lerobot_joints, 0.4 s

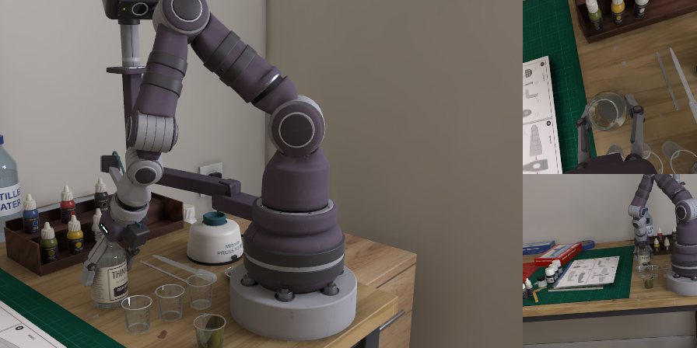R joints 51 41 33 132 48 -4 -121, 160 -195 52, 0 -50 -87, -100 0 0, 48. Camera 554 437 379, -72 -64 -26, -67 74 1
{"j1.pos": 51.3, "j2.pos": 41.2, "j3.pos": 33.4, "j4.pos": 132.2, "j5.pos": 47.8, "j6.pos": -4.3, "j7.pos": -120.7, "grip.pos": 52}

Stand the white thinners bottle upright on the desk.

{"j1.pos": 51.0, "j2.pos": 42.7, "j3.pos": 32.8, "j4.pos": 132.0, "j5.pos": 47.8, "j6.pos": -5.7, "j7.pos": -120.4, "grip.pos": 39}
